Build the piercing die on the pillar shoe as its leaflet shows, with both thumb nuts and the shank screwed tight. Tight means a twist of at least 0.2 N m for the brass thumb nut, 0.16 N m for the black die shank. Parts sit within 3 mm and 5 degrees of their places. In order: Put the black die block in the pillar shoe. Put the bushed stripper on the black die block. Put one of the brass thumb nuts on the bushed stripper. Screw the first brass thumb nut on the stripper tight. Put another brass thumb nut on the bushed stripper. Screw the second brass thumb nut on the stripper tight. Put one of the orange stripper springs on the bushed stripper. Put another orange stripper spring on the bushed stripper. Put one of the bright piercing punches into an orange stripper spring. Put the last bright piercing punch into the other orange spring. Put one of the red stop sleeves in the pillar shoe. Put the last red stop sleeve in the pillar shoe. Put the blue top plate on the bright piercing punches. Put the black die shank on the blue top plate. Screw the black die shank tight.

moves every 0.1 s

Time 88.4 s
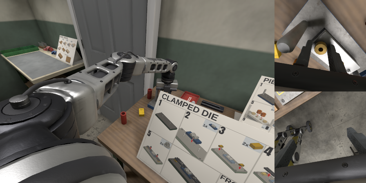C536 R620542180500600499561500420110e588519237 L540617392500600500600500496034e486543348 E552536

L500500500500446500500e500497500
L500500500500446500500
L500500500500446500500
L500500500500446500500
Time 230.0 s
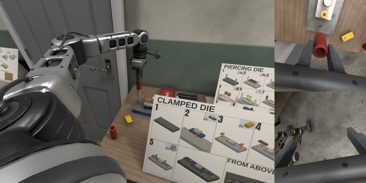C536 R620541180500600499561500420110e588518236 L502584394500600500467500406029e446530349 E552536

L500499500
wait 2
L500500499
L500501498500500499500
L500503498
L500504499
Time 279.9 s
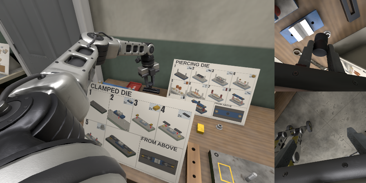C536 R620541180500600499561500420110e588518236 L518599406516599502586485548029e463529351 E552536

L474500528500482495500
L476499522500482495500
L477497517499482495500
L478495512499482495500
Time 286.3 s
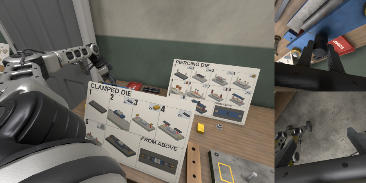C536 R620541180500600499561500420110e588518236 L465596408541591508480500598029e419538335 E552536

L501501499500513500500
L500502499500513500500
L500501499500514500500
L500501499500514500500
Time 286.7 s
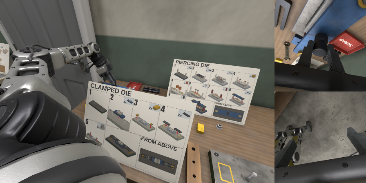C536 R620541180500600499561500420110e588518236 L465596408541591501497500600029e423536339 E552536

L501501499500513500500
L501501499500512500515
L501501499500508500513
hold
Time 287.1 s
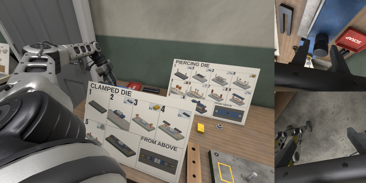C536 R620541180500600499561500420110e588518236 L465596407541591493516500599043e428534341 E552536

hold
hold
L500500501500500501500
L499500500501500504500
L499500500502500509500
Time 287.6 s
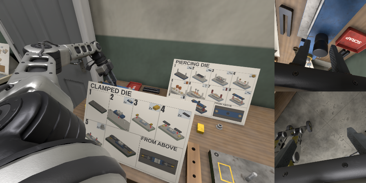C536 R620541180500600499561500420110e588518236 L465596407539592493517500599042e428534341 E552536

L499498500502500513500
L500498500502500516500
L500499501503500517500
L499500501503500516500
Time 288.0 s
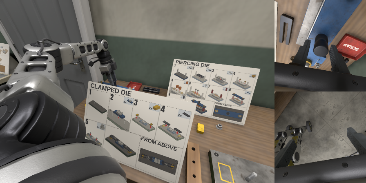C536 R620541180500600499561500420110e588518236 L465595407517598497517500599042e429533342 E552536

L498500500503500514500
L499501499502500511500
L499501499501500507500
L499501500
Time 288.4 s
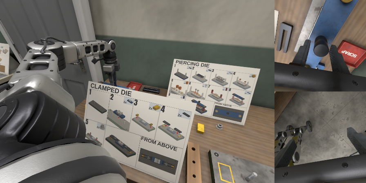C536 R620541180500600499561500420110e588518236 L464596407501600501517499599042e431532343 E552536

hold
hold
hold
L500500500500500500460
L500500500500500500460
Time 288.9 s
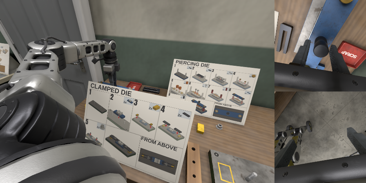C536 R620541180500600499561500420110e588518236 L464596407501600501517499599034e431532343 E552536

L500500500500500500466
hold
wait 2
L500500499500522500500
L500500499500544500500
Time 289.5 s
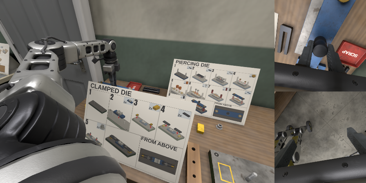C536 R620541180500600499561500420110e588518236 L464596408501600501528499596029e431532343 E552536

L500500499500553500500
L500500500499554500500
L500500499499554500500
L500500499500554500500
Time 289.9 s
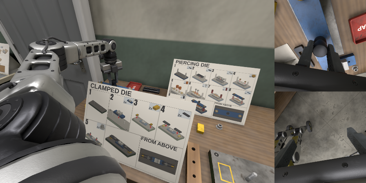C536 R620541180500600499561500420110e588518236 L464596407500600500588500548029e432532343 E552536

L500500499500553500500
L500499499499553500500
L500499499499553500500e502498500
L500499499500554500500
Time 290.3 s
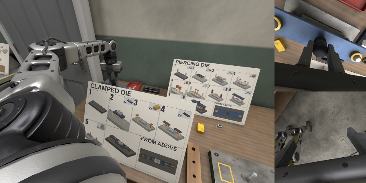C536 R620541180500600499560500420110e588518236 L464596407500600500596500472029e432533343 E552536

L499500499500554500500
L499500499500553500500
L500500499499553500500
L500500499499553500500
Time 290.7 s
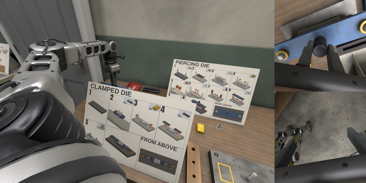C536 R620541180500600499561500420110e588518236 L464596407500600500547500412029e432533343 E552536

Re500500499 L500500499500553500500e501497500
L499500499500553500500
L499500499500554500500
L499500499500554500500
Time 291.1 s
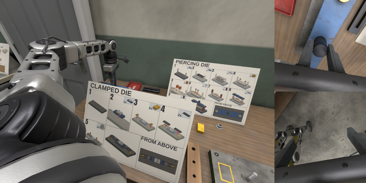C536 R620541180500600499561500420110e588518236 L464596407500600500471500404029e432532343 E552536

L499500500500553500500
L500500500500553500500
L500500500500553500500
L500500500500553500500
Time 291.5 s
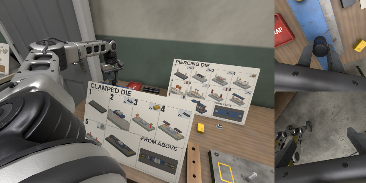C536 R620541180500600499561500420110e588518236 L464596408500600500412500453029e432533343 E552536

L500499500500553500500
L500499500500550500500e501498500
L500499500500532500500
hold
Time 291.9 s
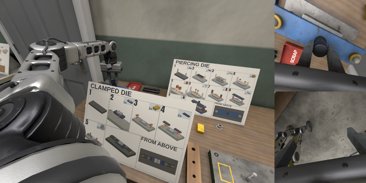C536 R620541180500600499560500420110e588518236 L464596408500600500402500517029e432533343 E552536

L500499500500502500500
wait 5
L500498500
hold
hold
L500499500500500500515
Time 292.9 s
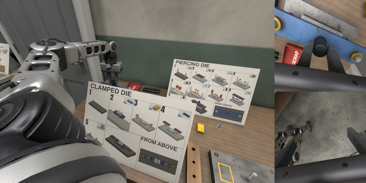C536 R620541180500600499561500420110e588518236 L464596408500600500402500519029e432533343 E552536

L500500500500496500509
L500500500500477500500
L500501500500458500500
L500501499500448500500
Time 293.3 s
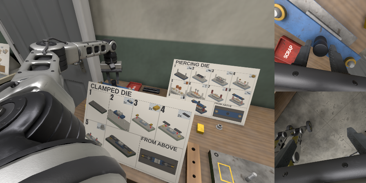C536 R620541180500600499561500420110e588518236 L464596408500600501401500487038e432533343 E552536

L500500499500446500500
L500500500500446500500
Re500500499 L500500500499446500500e502497501
L500500500499446500500
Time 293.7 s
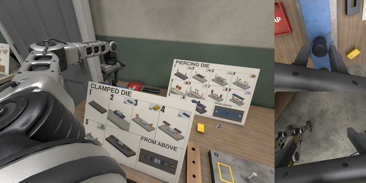C536 R620541180500600499561500420110e588518236 L464596407500600500440500420038e432533344 E552536

L500499500500446500500
L500500500500445501500
L500500500500445500500
L500500500500446500500
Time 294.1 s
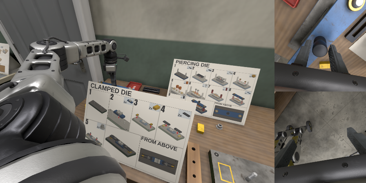C536 R620541180500600499561500420110e588518236 L464596407500600500516500401038e432532344 E552536

L499501500500446500500
L499500500500446500500e501498500
L500499500500446500500
L500499500500446500500
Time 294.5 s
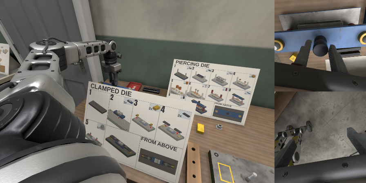C536 R620541180500600499560500420110e588518236 L464596407500600500582500443038e432533343 E552536

L500500500500446500500
L500500500500446500500
L500500500500446500500
L500500499500446500500
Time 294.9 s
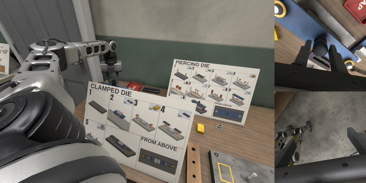C536 R620541180500600499560500420110e588518237 L464596407500600500598500519038e432533343 E552536

Re499500500 L500500500500445500500e499497500
L500500500500445500500
L501499501500446500500
L500500500500446500500
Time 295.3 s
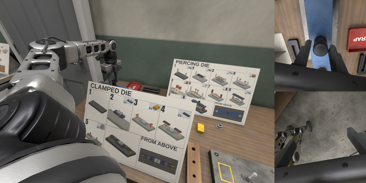C536 R620541180500600499561500420110e588518237 L464596407500600500554500584038e432532344 E552536

L500500500500446500500
L499500500500446500500
L500500500501446500500
L500501500501446500500
